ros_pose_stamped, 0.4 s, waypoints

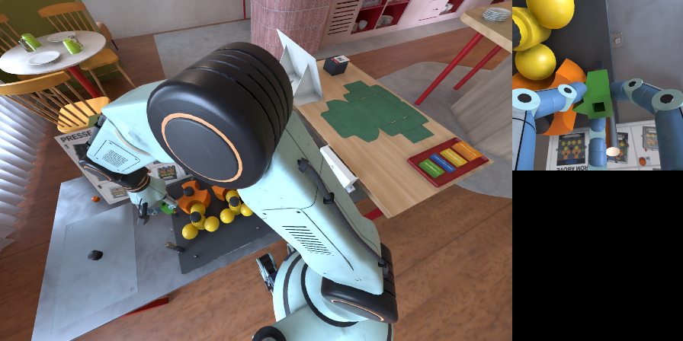R 346 384 944, -2 0 -100, 61 79 -2, 23, tips 0 -20 145, 18 10 144, -15 8 144. Base. Camera 38 183 1489, 49 -21 -85, -38 -92 0
pose: {position: {x: 0.3464, y: 0.3840, z: 0.9444}, orientation: {x: -0.322, y: -0.947, z: 0.005, w: 0.010}}
gripper: {position: 0.0227}
thumb: {thumb_x: 0.0000, thumb_y: -0.0205, thumb_z: 0.1445}
index: {index_x: 0.0175, index_y: 0.0098, index_z: 0.1440}
middle: {middle_x: -0.0153, middle_y: 0.0085, middle_z: 0.1442}
base: {forward: 0.0000, left: 0.0000, turn_left: 0.000}

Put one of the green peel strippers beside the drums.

pose: {position: {x: 0.3467, y: 0.3844, z: 0.9281}, orientation: {x: -0.326, y: -0.945, z: 0.006, w: 0.004}}
gripper: {position: 0.0076}
thumb: {thumb_x: 0.0010, thumb_y: -0.0105, thumb_z: 0.1395}
index: {index_x: 0.0045, index_y: -0.0013, index_z: 0.1360}
middle: {middle_x: -0.0093, middle_y: 0.0065, middle_z: 0.1411}
base: {forward: 0.0000, left: 0.0002, turn_left: 0.000}
